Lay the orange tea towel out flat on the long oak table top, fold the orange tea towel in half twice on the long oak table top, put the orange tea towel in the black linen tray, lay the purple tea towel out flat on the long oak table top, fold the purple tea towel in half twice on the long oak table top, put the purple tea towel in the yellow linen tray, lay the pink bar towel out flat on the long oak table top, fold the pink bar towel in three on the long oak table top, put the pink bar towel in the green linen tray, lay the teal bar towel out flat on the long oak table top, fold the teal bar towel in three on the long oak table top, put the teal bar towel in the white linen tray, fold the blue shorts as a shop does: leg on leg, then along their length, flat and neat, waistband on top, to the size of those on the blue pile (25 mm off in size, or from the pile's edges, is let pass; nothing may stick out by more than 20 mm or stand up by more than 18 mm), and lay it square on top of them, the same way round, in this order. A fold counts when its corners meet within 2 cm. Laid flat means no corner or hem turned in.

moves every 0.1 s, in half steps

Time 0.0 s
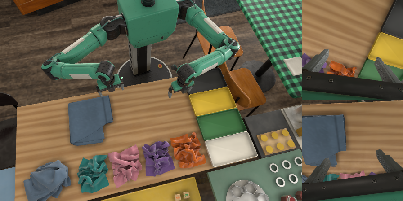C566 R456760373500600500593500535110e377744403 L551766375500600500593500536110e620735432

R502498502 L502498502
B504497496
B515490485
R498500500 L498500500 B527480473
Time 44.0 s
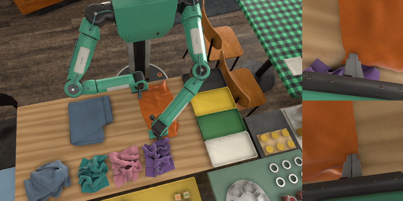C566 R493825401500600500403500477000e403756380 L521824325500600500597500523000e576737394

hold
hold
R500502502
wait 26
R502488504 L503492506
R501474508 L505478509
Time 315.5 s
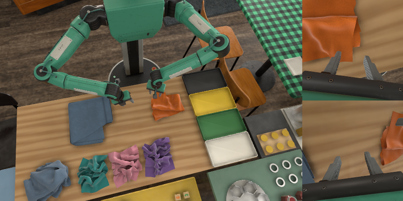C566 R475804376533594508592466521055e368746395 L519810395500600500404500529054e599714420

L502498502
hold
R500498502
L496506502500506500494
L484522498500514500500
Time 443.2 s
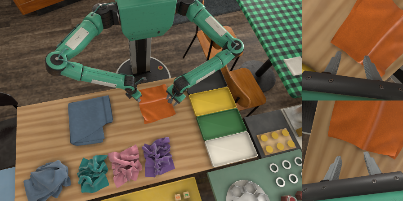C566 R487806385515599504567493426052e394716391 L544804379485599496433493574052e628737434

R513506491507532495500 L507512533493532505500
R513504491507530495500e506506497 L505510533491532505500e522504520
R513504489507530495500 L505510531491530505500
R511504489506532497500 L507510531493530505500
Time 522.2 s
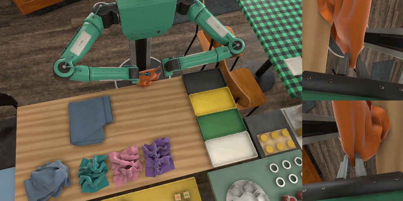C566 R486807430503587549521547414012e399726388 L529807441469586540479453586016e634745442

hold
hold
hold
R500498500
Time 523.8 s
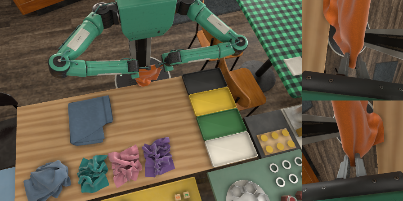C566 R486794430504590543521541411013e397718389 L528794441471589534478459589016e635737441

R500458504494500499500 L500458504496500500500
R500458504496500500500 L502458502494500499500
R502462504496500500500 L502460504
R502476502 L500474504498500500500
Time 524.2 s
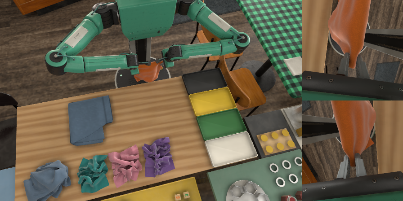C566 R486786431505592540521538410013e395712390 L528786441471590531478462590016e635732440

hold
hold
hold
hold
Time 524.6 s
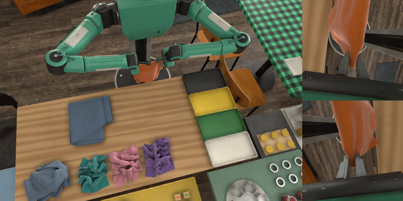C566 R486786430504592540521538410013e396712390 L528786441471590531478462590016e636732440

hold
hold
hold
hold
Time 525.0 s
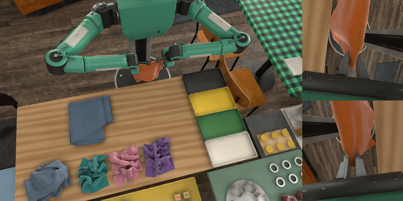C566 R486786430504592540521538410013e396712390 L528786441471590531478462590016e635732440

hold
hold
hold
hold
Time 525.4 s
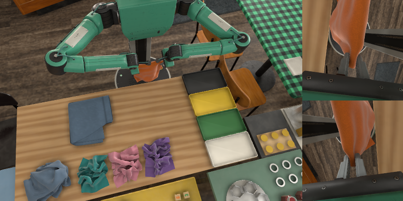C566 R486786430504592540521538410013e396712390 L528786441471590531478462590016e635732440

hold
hold
hold
hold
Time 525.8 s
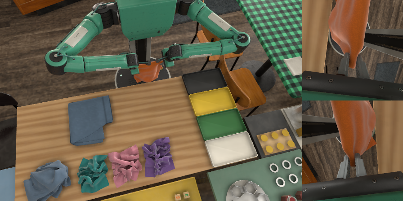C566 R486786430504592540521538410013e396712390 L528786441471590531478462590016e635732440

hold
hold
hold
hold
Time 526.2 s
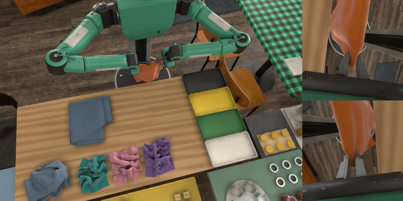C566 R486786430504592540521538410013e396712390 L528786441471590531478462590016e635732440

hold
hold
hold
hold
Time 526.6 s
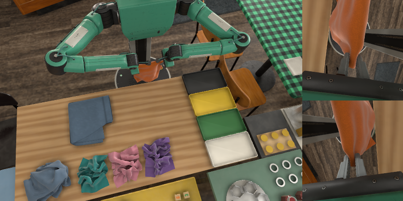C566 R486786430504592540521538410013e396712390 L528786441471590531478462590016e635732440

hold
R496510516512500501500 L497512514512500503500
R493522529526500505500 L493524527525500507500
R491528533531500507500 L493530531531500507500
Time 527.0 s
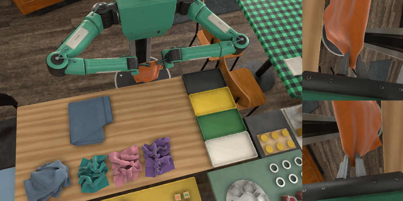C566 R485789434502586551520549415012e396716390 L527789445468585542479451585016e635736441

R491528527529500507500e511536495 L493530527529500507500
R494532520520500506500 L496532518520500506500e496530504
R497534508510500503500 L497534508508500503500
R500536504 L498536504502500500500
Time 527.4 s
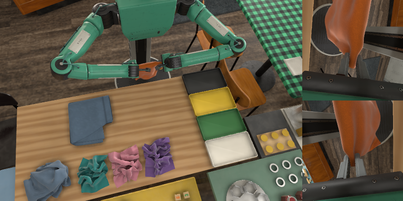C566 R484796437500579561518560422012e397722389 L527796448466578552481440578016e635742442

R500538504502500500500 L498538504502500500500
R500536504502500500500 L500538502502500500500
R500536502502500500500 L500538502502500500500
R500532500 L500532500
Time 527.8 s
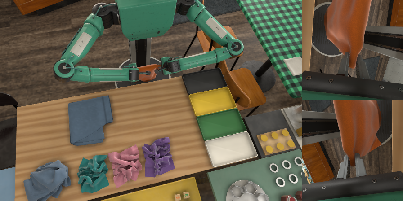C566 R484804437499578563518562424012e399728388 L526805448466577554481438577016e634748442

R502528498 L500526498
R502524496 L500522496500500500500
R501522494 L500522496
L500514498
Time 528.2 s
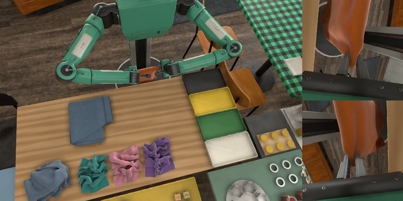C566 R484810436499578563518562424012e400731388 L527810447466577554481438576016e633751443

R500504500
hold
hold
hold
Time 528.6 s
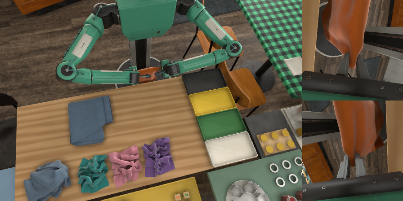C566 R484810436499578563518562423012e400731388 L527810447466577554481438576016e633751443

hold
hold
hold
hold
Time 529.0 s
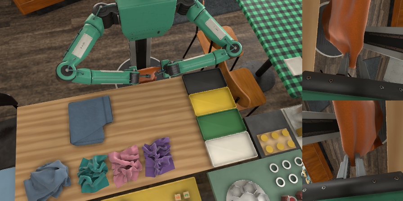C566 R484810436499578563518562423012e400731388 L527810447466577554481438576016e633751443

hold
hold
hold
hold
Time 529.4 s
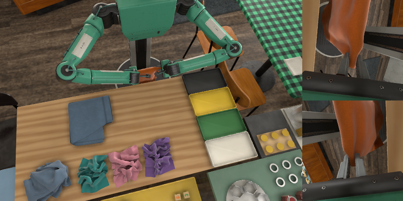C566 R484810436499578563518562423012e400731388 L527810447466577554481438576016e633751443

hold
hold
R503500488496500500500 L505502488494500499500
R507502475490500497500 L509504475490500499500
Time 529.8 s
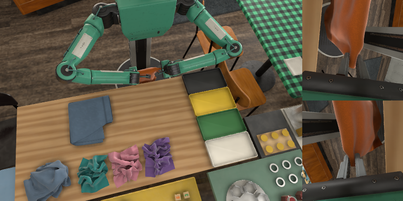C566 R485810434500579561518560422012e400731388 L527810445466579552481440578016e633751443

R511502469488500497500 L511502469488500497500
R511502469488500497500 L511502469488500497500
R511504471488500497500 L509502469488500497500
R509504469488500497500 L507502469488500497500
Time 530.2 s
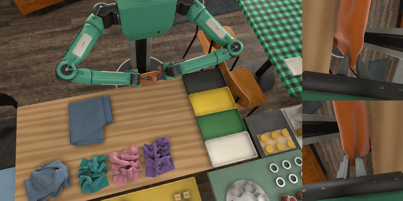C566 R487811427502584554520553417012e401730388 L529811438468583545480447583016e634749442

R509504469488500497500e511484495 L509502471488500497500
R509504469488500497500e511486495 L509504471488500497500e500486496
R511504471486500499500e508494497 L511504471488500497500
R509502471486500497500e506494499 L511502469486500497500
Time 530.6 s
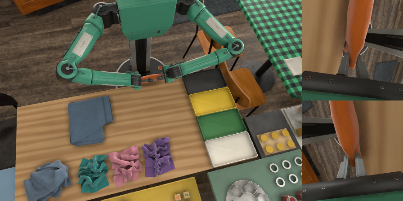C566 R489812420503589546521545413012e402727387 L531812431470587538479455587016e633746441

R509504473486500497500 L511504471486500497500
R509502473486500497500 L511502471486500497500
R511502471486500497500 L511502471486500497500
R511502469486500497500 L511502471488500497500
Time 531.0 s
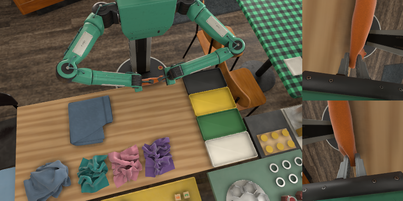C566 R491813413505593538522536409013e403726386 L534813424472592529478465591016e634744441

R509502471486500497500 L511504473488500497500
R509502471486500497500 L511504471486500497500
R509502471488500497500 L509502471486500497500
R509502471488500497500 L509500471486500497500
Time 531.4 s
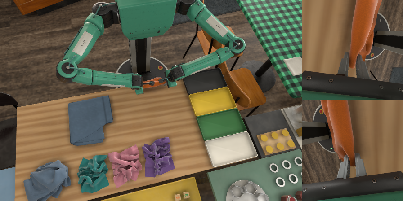C566 R493814407507595529522527406013e404725386 L536814417474594520478474594016e634743441

R509502475488500497500 L509500473488500497500
R510504477488500497500 L511502475490500499500
R510504477490500497500 L510504477490500499500
R509504475490500499500 L510504477490498497500
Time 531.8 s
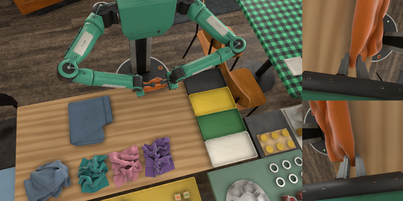C566 R495815401509597522523519404013e405724386 L538815412475596513477481596016e634742441

R509504475490500499500 L508504477490500497500
R509502475490500497500e511494495 L508504477490500497500
R509502475490500497500 L508504477490500497500
R509502475490500497500 L508502477492500499500
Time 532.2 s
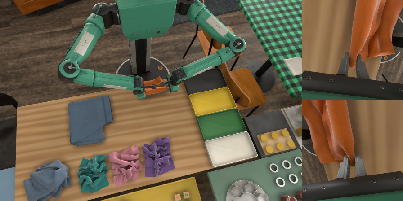C566 R497816395511598515523512403013e406723385 L540816406477597507477488597016e635742441

R509502475492500497500 L509502475492500499500
R508504477492500499500 L511504475490500497500e498492496
R508504477492500499500 L508504477492500497500
R510504477492500497500 L508502477494500499500
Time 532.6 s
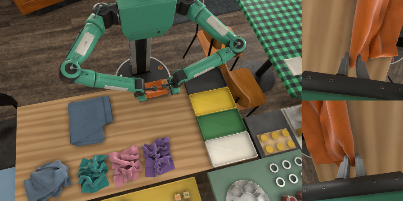C566 R499817389512599509523506403013e408724384 L542817401479598501477494597016e634741441

R508504477494500497500 L509502475494500499500
R508504477496500500500 L509504475
R508504477496500500500 L508504477496500500500
R508504477494498499500 L508502479494500497500
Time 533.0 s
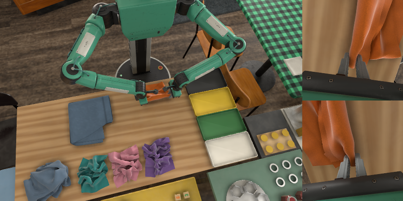C566 R501818384512599506523503403013e409724384 L544818395479598498477497597016e634741440

R508504479494500497500 L508502479494500497500
R508502481494500497500 L506502478494500499500
R503500488 L503502486
R500500496
